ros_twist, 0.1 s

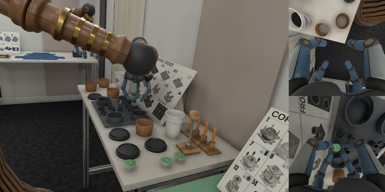R 650 18 64, 1 0 -100, -86 50 -1, 46, tips 0 -32 179, 33 0 179, 0 33 179, -33 0 179. L 483 480 216, 0 -1 -100, -51 -86 0, 96, tips 0 58 179, 58 0 179, 0 -57 179, -57 0 179. Base. Camera 222 -972 453, 41 85 -33, 91 -41 9

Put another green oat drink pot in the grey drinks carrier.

right_twist: {linear: {x: -0.056, y: -0.171, z: 0.121}, angular: {x: -0.02, y: -0.01, z: -0.10}}
right_gripper: {position: 0.046}
right_thumb: {thumb_x: 0.000, thumb_y: 0.000, thumb_z: 0.000}
right_index: {index_x: 0.000, index_y: 0.000, index_z: 0.000}
right_middle: {middle_x: 0.000, middle_y: 0.000, middle_z: 0.000}
right_ring: {ring_x: 0.000, ring_y: 0.000, ring_z: 0.000}
left_twist: {linear: {x: 0.000, y: 0.000, z: 0.000}, angular: {x: 0.00, y: 0.00, z: 0.00}}
left_gripper: {position: 0.096}
left_thumb: {thumb_x: 0.000, thumb_y: 0.000, thumb_z: 0.000}
left_index: {index_x: 0.000, index_y: 0.000, index_z: 0.000}
left_middle: {middle_x: 0.000, middle_y: 0.000, middle_z: 0.000}
left_ring: {ring_x: 0.000, ring_y: 0.000, ring_z: 0.000}
cmd_vel: {linear: {x: 0.000, y: 0.000}, angular: {z: 0.00}}
